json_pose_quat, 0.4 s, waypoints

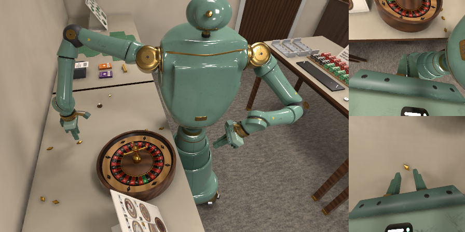R 111 -621 906, 1 0 -100, 99 12 1, 33. L 309 36 987, -9 -65 -75, -99 14 0, 4. Base. Camera 913 -245 1754, -72 11 -68, 12 99 3
{"right": {"position": [0.111, -0.621, 0.906], "rotation": [0.001, 0.663, 0.748, 0.004], "gripper": 0.033}, "left": {"position": [0.309, 0.036, 0.987], "rotation": [0.265, 0.611, -0.709, 0.232], "gripper": 0.004}, "base": [0.000, 0.000, 0.000]}

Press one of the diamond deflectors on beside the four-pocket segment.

{"right": {"position": [0.111, -0.621, 0.894], "rotation": [0.002, 0.664, 0.748, 0.002]}, "left": {"position": [0.310, 0.044, 0.987], "gripper": 0.007}}
